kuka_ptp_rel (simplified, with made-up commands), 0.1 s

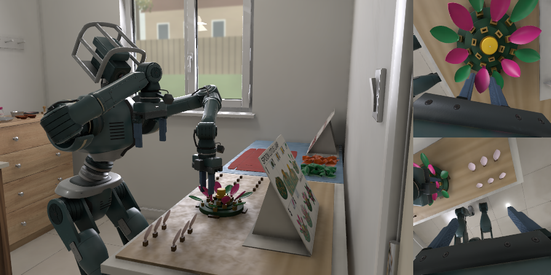R joints 99 44 -66 112 -71 115 -106, 377 -178 295, 0 0 -100, 0 -100 0, 110. L joints 107 9 -116 84 -70 69 137, 475 4 98, 1 0 -100, 93 -36 1, 31. Torso joints 330. Base. Camera 1065 -1068 496, -48 86 -17, 88 48 0

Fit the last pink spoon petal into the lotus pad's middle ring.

L: PTP_REL {A1 -0.17, A2 0.28, A3 -0.11, A4 0.37, A5 -0.23, A6 -0.57, A7 0.38}
L: GRIP(26.1)
